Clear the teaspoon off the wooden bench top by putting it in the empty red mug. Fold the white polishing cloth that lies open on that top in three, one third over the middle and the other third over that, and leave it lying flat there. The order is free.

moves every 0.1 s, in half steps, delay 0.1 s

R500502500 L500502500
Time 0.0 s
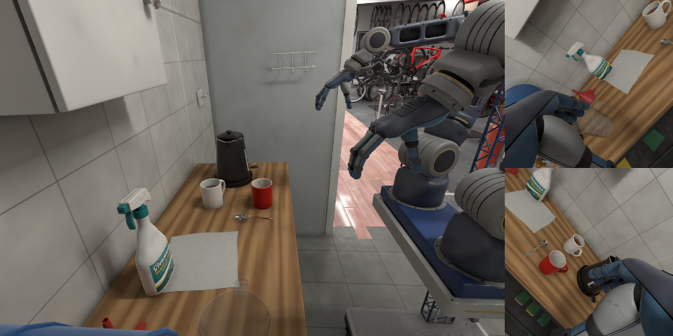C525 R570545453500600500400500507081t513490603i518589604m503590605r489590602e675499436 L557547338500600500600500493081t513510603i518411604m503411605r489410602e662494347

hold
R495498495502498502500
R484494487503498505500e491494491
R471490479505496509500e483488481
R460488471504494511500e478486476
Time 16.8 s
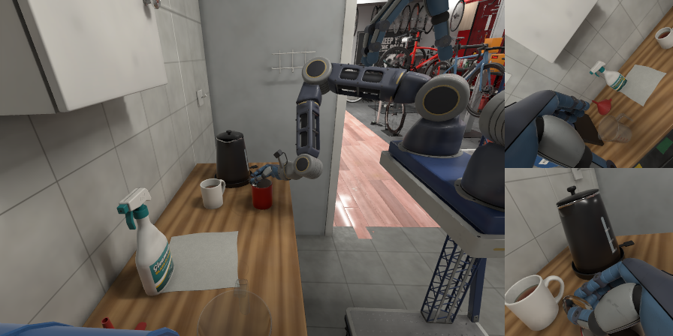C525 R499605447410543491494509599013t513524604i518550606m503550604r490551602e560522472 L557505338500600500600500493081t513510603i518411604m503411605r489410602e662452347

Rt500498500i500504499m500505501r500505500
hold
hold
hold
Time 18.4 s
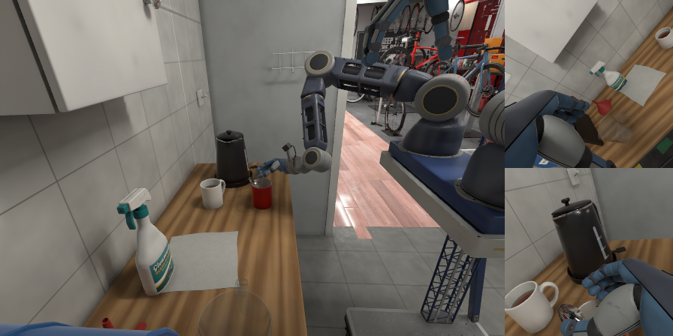C525 R507599447410543491494509599046t512510604i518568605m503568605r489571602e563516474 L557505338500600500600500493081t513510603i518411604m503411605r489410602e662452347

R510438502
R504472499
hold
hold
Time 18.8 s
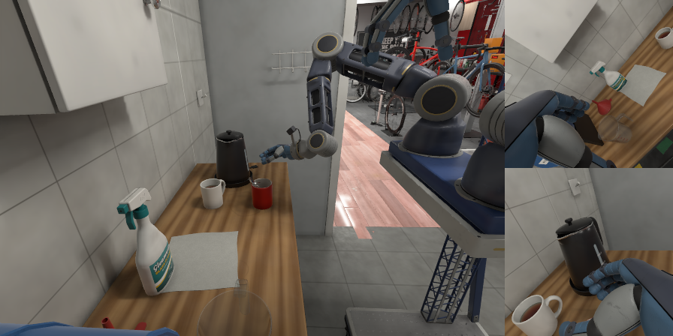C525 R510587448410543491494509599050t512508604i518571605m503571605r489571602e567504474 L557505338500600500600500493081t513510603i518411604m503411605r489410602e662452347

hold
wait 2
L498500502
L489498504498502502500
R502500500 L478498511497506504500e483494507
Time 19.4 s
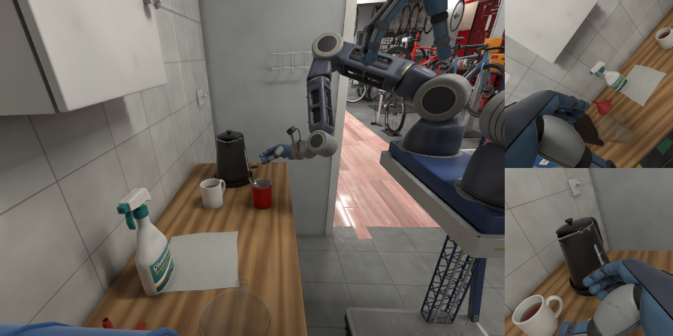C525 R510587448410543491494509599050t512508604i518571605m503571605r489571602e567505474 L556505338500600500600500493081t513510603i518411604m503411605r489410602e662451347

L467496517495508507500e474490512
L454494523494510509500e463486514
L443494529494514509500e453484517
L432498534492516511500e443484517
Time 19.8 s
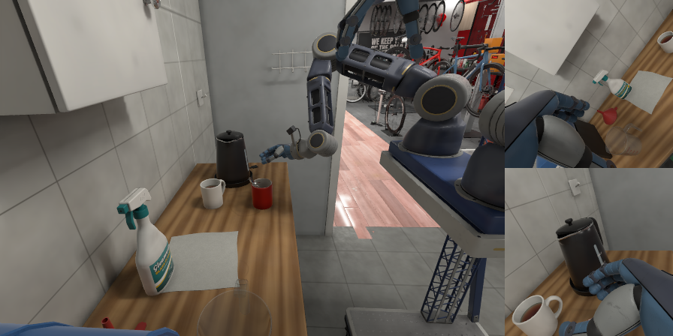C525 R510587448410543491494509599050t512508604i518571605m503571605r489571602e567504474 L547503342495600496599505485081t513510603i518411604m503411605r489410602e656449349

L421500540492516513500e433486515
L410504544493516515500e425486514
L403510547493518517500e417490513
L399516550495518517500e410494508
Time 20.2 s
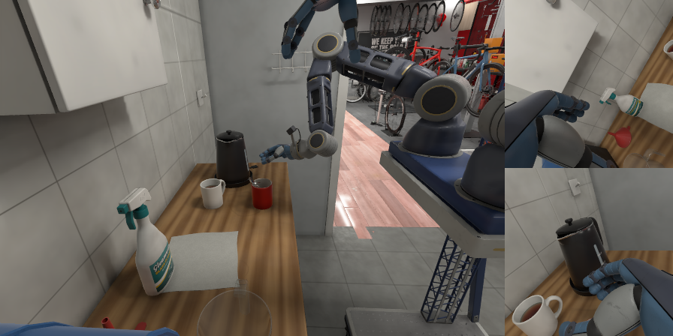C525 R510587448410543491494509599050t512508604i518571605m503571605r489571602e567504474 L528503351484598491595513473081t513510603i518411604m503411605r489410602e641446353

L394524552495516517500e404498503
L394530552497514518500
L395536548499512516500
L396542544501508516500e397518485
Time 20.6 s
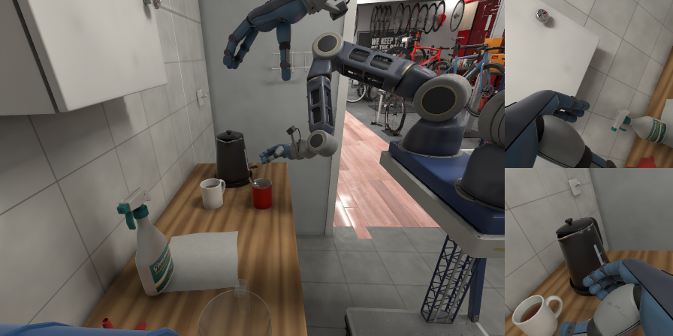C525 R510587448410543491494509599050t512508604i518571605m503571605r489571602e567504474 L504509362471595491589523461081t513510603i518411604m503410605r489410602e620446354

L401546537504504515500
L407548525506498513500
L413552522506496511500
L421554512507492509500
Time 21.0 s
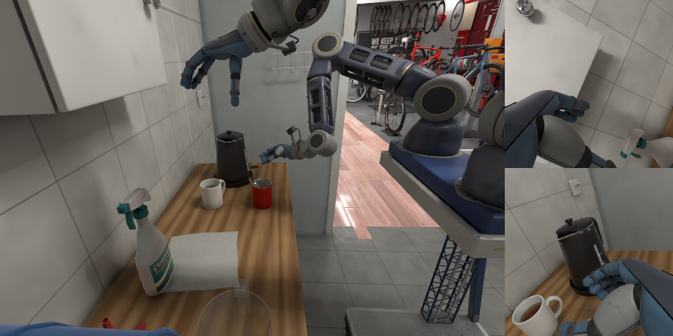C525 R510587448410543491494509599050t512508604i518571605m503571605r489571602e567504474 L482519369462592494586533460081t513510603i518411604m503410605r489410602e597451349

L429556501509488506500e418548454
L440556494510486502500e425552449
L450556486509484497500e433554449
L458554483509484493500e443554452
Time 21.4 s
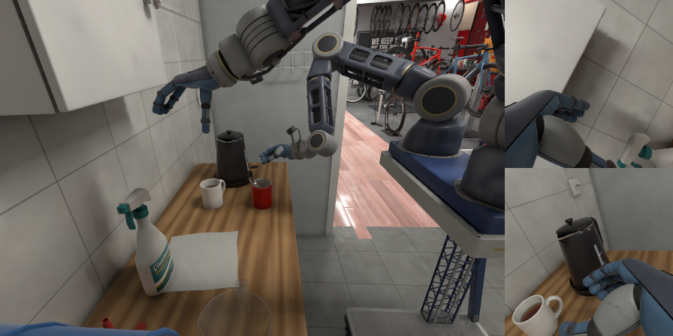C525 R510587448410543491494509599050t512508604i518571605m503571605r489571602e567504474 L467532369461592496588537471081t513510603i518411604m503410605r489410602e579461341

L467552480509484491500e451554454
L475550480508486491500e458550457
L481544479508488489500e466546462
L487540480508488489500e473542467
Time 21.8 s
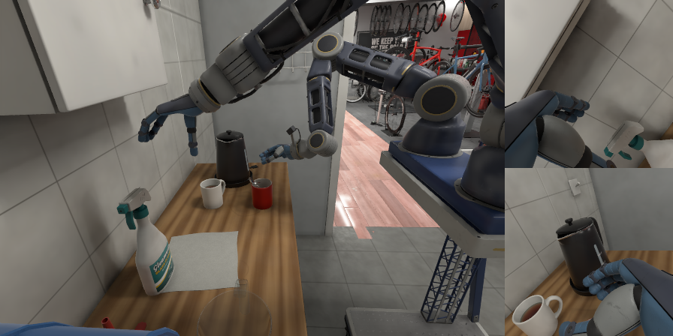C525 R510587448410543491494509599050t512508604i518571605m503571605r489571602e567504474 L460543365468595498594532484081t513510603i518411604m503410605r489410602e568473331

L492534485508490491500e480536472
L496526487505494493500e485528477
L500518490505496493500e490520484
L501512494503496496500e493512491
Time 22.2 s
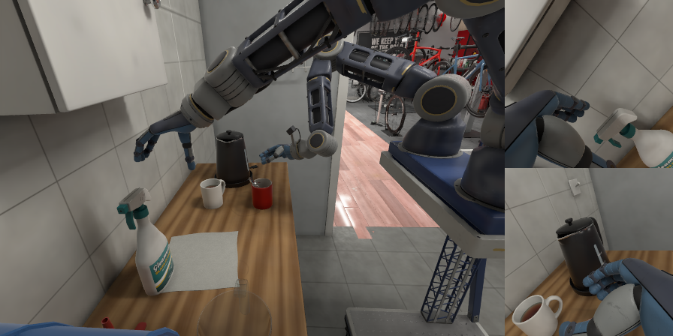C525 R510587448410543491494509599050t512508604i518571605m503571605r489571602e567504474 L458550362475597501596525491081t513510603i518411604m503410605r489410602e563481324

L500506498
L502502500500500500500
hold
hold
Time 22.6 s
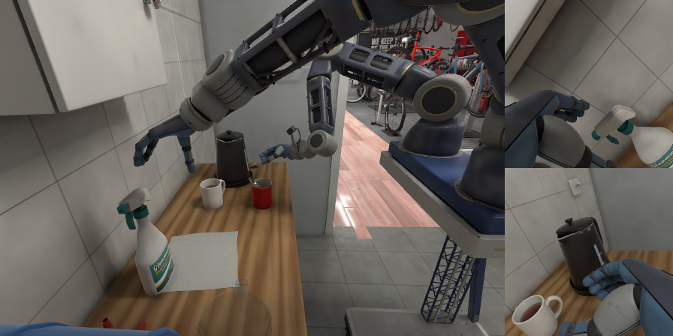C525 R510587448410543491494509599050t512508604i518571605m503571605r489571602e567504474 L458551361476597502597524493081t513510603i518411604m503410605r489410602e563482323

hold
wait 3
R483504467505492495500t501498500i500501500m500501500r500502500e484504483 L484508501500500498500t500499500r500503500
R464508433512484488500t501497500i500503500m500502500r500503500e468504460 L463518502501500496500t500492502i500504501m500502500r500505500
R458510420514480486500i500502500 L453522503499500494500t500496501m500505500
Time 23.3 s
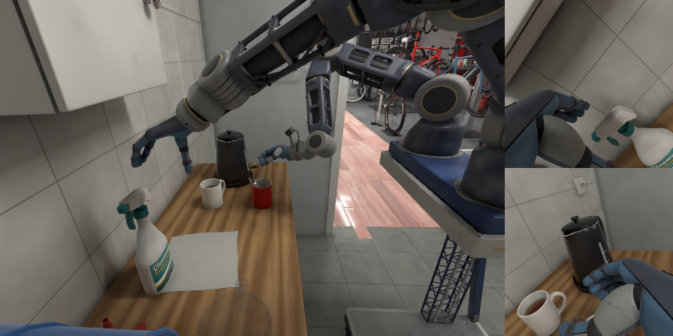C525 R507588443412546488490507599051t513507604i518571605m503571605r489572602e566505473 L455552361477597502597523493081t513509604i518411604m503411605r490412602e561484323

R460508421514478486500t500497500i500503500m500503500r500502500 L453520501499500494500t500495501i500506501m500505500r500505500
R460508423514478486500 L455518503501500494500i500504500m500505500
R458510422514480486500t500498500i500502500m500503500r500502500 L455520503501500496500t500496501i500502501m500501500r500505500
R458512422514480486500e472506447 L459522503499500496500t500484501i500508501m500504500r500504500
